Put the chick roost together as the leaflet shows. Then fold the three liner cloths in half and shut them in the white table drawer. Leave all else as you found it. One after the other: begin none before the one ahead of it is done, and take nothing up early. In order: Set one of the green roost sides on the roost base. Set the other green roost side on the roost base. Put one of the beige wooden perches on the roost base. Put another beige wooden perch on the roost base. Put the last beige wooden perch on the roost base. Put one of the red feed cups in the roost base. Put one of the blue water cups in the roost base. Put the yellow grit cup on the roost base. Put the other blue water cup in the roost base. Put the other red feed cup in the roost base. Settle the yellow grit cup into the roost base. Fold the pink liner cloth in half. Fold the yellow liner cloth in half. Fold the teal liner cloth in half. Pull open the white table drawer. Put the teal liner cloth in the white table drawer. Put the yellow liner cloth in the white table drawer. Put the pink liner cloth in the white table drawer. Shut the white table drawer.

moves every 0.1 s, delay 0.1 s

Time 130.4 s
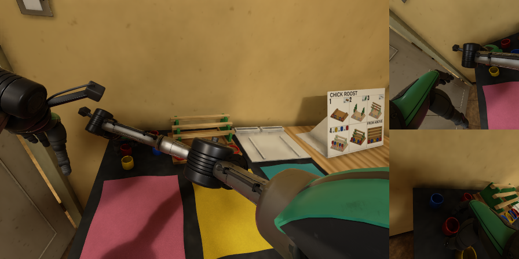C534 R444618379485599508550500587059t515510624i524584626m506584625r490540566l479539560e516568316 L433575321500600500561500421096t515512623i521394624m504394625r487393622l472396602e425579239 E462528

Rt500504500i500495500m500495500
Rt500504500i500495500m500495500
Rt500504500i500495500m500495500
Rt500504500i500494500m500495500
Rt500504500i500494500m500495500
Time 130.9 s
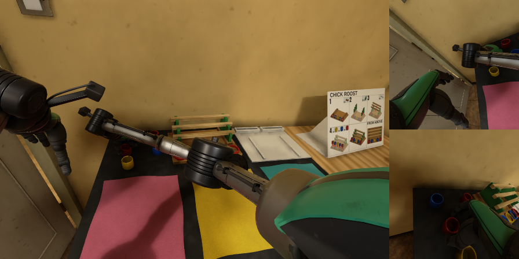C534 R444618379485599508550500587045t515516624i524576626m506576625r490540566l479539560e516568316 L433575321500600500561500421096t515512623i521394624m504394625r487393622l472396602e425579239 E462528

Rt500504500i500494500m500495500
Rt500504500i500494500m500495500
Rt500499500i500499500m500495500
Rt500502500i500498500m500499500
Rt500508499i499496499m500499499r500500499l500500499
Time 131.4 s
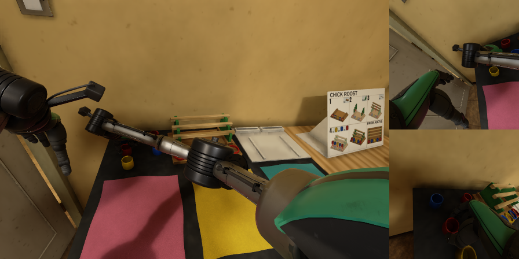C534 R444618379485599508550500587036t515518625i524569626m506569625r490540566l479539560e516568316 L433575321500600500561500421096t515512623i521394624m504394625r487393622l472396602e425579239 E462528

Rt501511498i499495499m500499499r500500497l501500497
Rm500498499
Rt501510498i500494499m500495499r500500497l501501497
Rr500500497l501500497
Rr500500497l500500498
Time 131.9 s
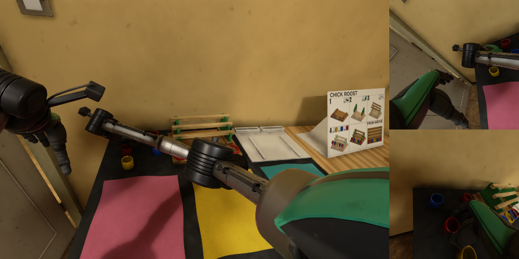C534 R444618379485599508550500587033t515521624i524569626m506569625r490540562l479539556e516568316 L433575321500600500561500421096t515512623i521394624m504394625r487393622l472396602e425579239 E462528

Ri499493498r500500497l500500498
Rt501511498r500500497l500500498
Rl500501498
Rr500501498l500501498
hold
Rl500501499
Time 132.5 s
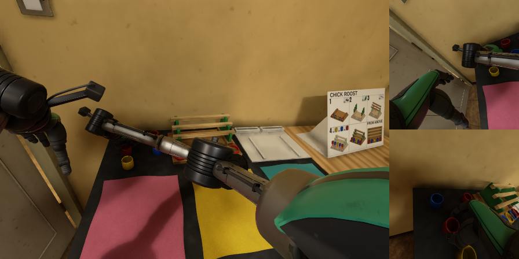C534 R444618379485599508550500587033t515520624i524568626m507569625r491540557l479540552e516568316 L433575321500600500561500421096t515512623i521394624m504394625r487393622l472396602e425579239 E462528

Rt502512498m500495498r499501499
R500493499l500501499
R500484499t502513498r499501499
R500479500r500502499
R500479500
R500480500i498493499e502491505
